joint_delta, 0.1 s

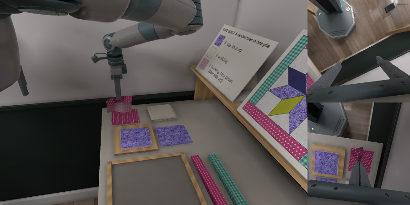R joints 76 31 -105 95 -105 69 -40, 587 -148 128, 0 0 -100, 94 33 1, 2. L joints 25 43 -34 128 55 -114 54, 443 277 193, 0 0 -100, 0 100 0, 128. Torso joints 861. Base. Camera -222 -438 598, 85 13 -51, 15 -99 1

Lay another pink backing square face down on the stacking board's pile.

R504500502501505504498501 B500500500
